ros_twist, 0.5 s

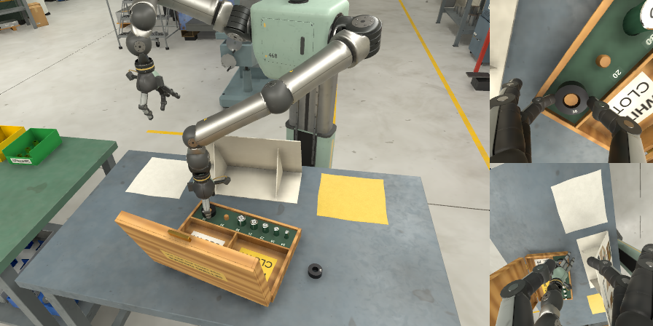R 499 -323 381, 0 0 -100, -99 -14 0, 49, tips 0 -34 145, 23 102 129, 0 33 147, -23 102 129. L 553 -102 54, 0 1 -100, 75 66 0, 46, tips 0 33 145, 23 -81 144, 0 -31 146, -23 -89 140. Base. Camera 1169 538 919, -64 -47 -61, -55 83 -7

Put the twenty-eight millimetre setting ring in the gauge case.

right_twist: {linear: {x: 0.000, y: 0.000, z: 0.000}, angular: {x: 0.00, y: 0.00, z: 0.00}}
right_gripper: {position: 0.049}
right_thumb: {thumb_x: 0.000, thumb_y: 0.000, thumb_z: 0.000}
right_index: {index_x: 0.000, index_y: 0.000, index_z: 0.000}
right_middle: {middle_x: 0.000, middle_y: 0.000, middle_z: 0.000}
right_ring: {ring_x: 0.000, ring_y: 0.000, ring_z: 0.000}
left_twist: {linear: {x: 0.002, y: 0.000, z: -0.001}, angular: {x: 0.00, y: 0.00, z: 0.00}}
left_gripper: {position: 0.057}
left_thumb: {thumb_x: 0.000, thumb_y: 0.052, thumb_z: 0.012}
left_index: {index_x: 0.000, index_y: 0.000, index_z: 0.000}
left_middle: {middle_x: 0.000, middle_y: -0.073, middle_z: 0.022}
left_ring: {ring_x: 0.000, ring_y: 0.000, ring_z: 0.000}
cmd_vel: {linear: {x: 0.000, y: 0.000}, angular: {z: 0.000}}
